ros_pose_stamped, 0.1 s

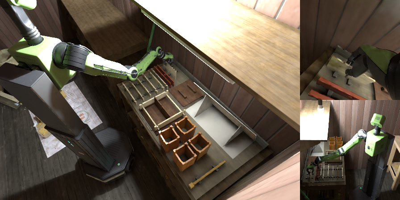R 644 -438 98, 7 -2 -100, 77 -63 6, 15, tips 15 32 125, 24 62 126, 6 62 126, -10 40 66. Base. Camera -396 -751 1054, 54 27 -80, 35 -93 -8
pose: {position: {x: 0.6437, y: -0.4381, z: 0.0976}, orientation: {x: 0.903, y: 0.428, z: 0.025, w: 0.024}}
gripper: {position: 0.0151}
thumb: {thumb_x: 0.0147, thumb_y: 0.0318, thumb_z: 0.1248}
index: {index_x: 0.0238, index_y: 0.0617, index_z: 0.1257}
middle: {middle_x: 0.0059, middle_y: 0.0621, middle_z: 0.1260}
ring: {ring_x: -0.0102, ring_y: 0.0403, ring_z: 0.0656}
base: {forward: 0.0000, left: 0.0000, turn_left: 0.000}

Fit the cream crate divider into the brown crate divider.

pose: {position: {x: 0.6436, y: -0.4382, z: 0.0975}, orientation: {x: 0.903, y: 0.427, z: 0.024, w: 0.024}}
gripper: {position: 0.0035}
thumb: {thumb_x: 0.0147, thumb_y: 0.0388, thumb_z: 0.1248}
index: {index_x: 0.0238, index_y: 0.0557, index_z: 0.1257}
middle: {middle_x: 0.0059, middle_y: 0.0561, middle_z: 0.1259}
ring: {ring_x: -0.0102, ring_y: 0.0403, ring_z: 0.0657}
